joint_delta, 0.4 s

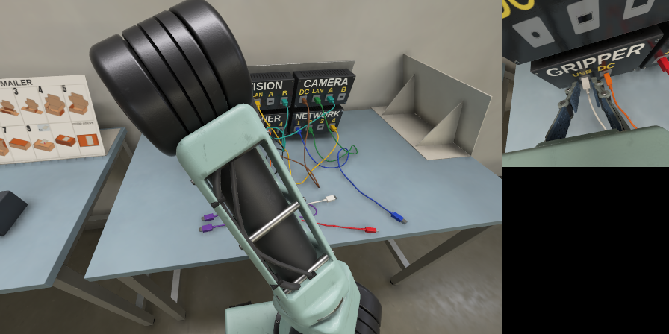R joints -53 31 -32 103 -17 13 45, 648 231 89, 67 1 -74, 0 -100 0, 28. Torso joints 269. Base. Head -8 45. Camera 1 124 558, 70 -10 -71, -14 -99 0

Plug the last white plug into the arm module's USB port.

R451398476503482598485500 B500500500 E500501
